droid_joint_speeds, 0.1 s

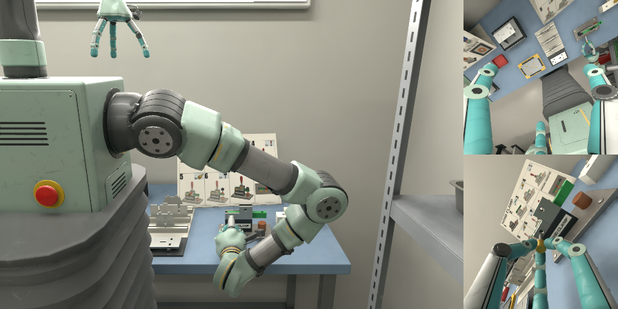R joints 23 65 -107 115 -45 -108 -14, 347 -343 71, 100 2 -1, -1 1 -100, 12, tips 0 -14 146, 13 7 146, -11 6 146. L joints 140 1 -108 57 -88 133 -85, 453 -11 584, 0 0 -100, 0 -100 0, 142, tips 0 82 147, 71 -41 147, -71 -41 147. Torso joints 475. Base. Camera -512 -348 554, 96 0 -28, 0 -100 0

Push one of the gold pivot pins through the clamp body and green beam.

[0.02, -0.01, 0.02, 0.00, 0.03, 0.02, -0.03, 1.00, 0.000, 0.000, 0.000, 0.000, 0.000, 0.000, 0.000, 0.000, 0.000, 0.00, 0.00, 0.00, 0.00, 0.00, 0.00, 0.00, 0.00, 0.000, 0.000, 0.000, 0.000, 0.000, 0.000, 0.000, 0.000, 0.000, 0.000, 0.000, 0.000, 0.00]
